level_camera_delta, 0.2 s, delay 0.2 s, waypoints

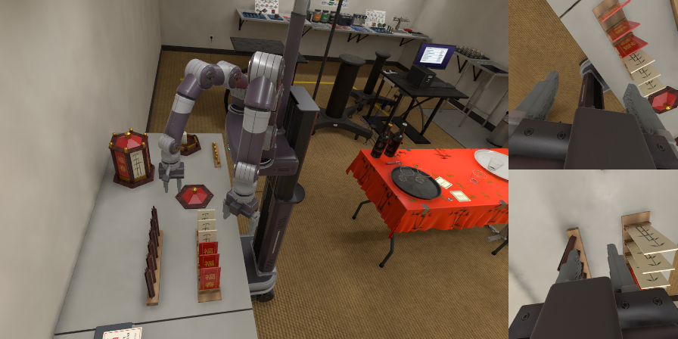R -231 854 865, 0 100 -1, 98 0 19, 40. L 45 745 623, 0 100 0, -82 0 57, 94. Base. Camera 1105, 8 63 77, 99 -13 0

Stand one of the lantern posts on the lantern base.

R501501500500500500500 L501499500500500500500 B567552499
